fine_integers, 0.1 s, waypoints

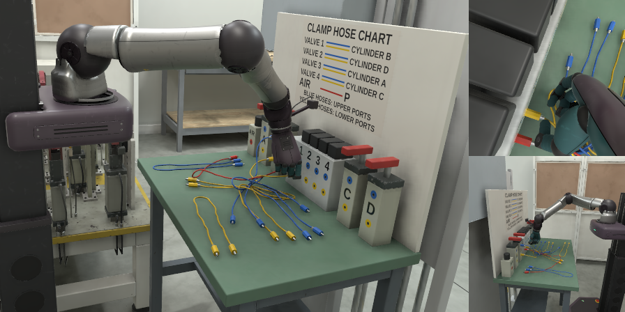R 625 -62 929, 38 42 -82, -17 -85 -51, 11, tips 16 29 106, 17 66 108, 7 44 72, -10 40 62, -21 39 57. Base. Camera -162 -1027 1393, 49 81 -33, 86 -50 7
62512,-6160,92857,-25830,3579,-4601,1142,1642,2860,10619,1735,6627,10753,661,4375,7168,-983,4015,6198,-2134,3913,5715,0,0,0

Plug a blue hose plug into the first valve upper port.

59952,-6767,93526,-27406,1786,-3283,1137,1666,2876,10622,1741,6596,10747,660,4390,7332,-985,4017,6337,-2102,3947,5856,-17,-17,-7
